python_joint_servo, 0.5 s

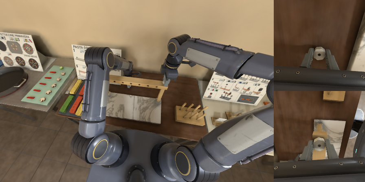R joints -8 24 23 94 -27 77 -58, 431 -95 282, 0 0 -100, -99 -14 0, 31. L joints -12 58 -15 79 -10 46 100, 561 162 28, 0 0 -100, -100 2 0, 30. Torso joints 530. Base. Camera 44 11 731, 55 9 -83, 16 -99 0
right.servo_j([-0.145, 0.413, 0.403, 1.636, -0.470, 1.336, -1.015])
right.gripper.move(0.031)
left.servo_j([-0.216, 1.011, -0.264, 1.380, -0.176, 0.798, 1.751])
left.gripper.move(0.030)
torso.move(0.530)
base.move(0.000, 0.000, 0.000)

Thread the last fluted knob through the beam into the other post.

right.gripper.move(0.019)
left.servo_j([-0.242, 0.946, -0.269, 1.383, -0.172, 0.866, 1.748])
left.gripper.move(0.019)
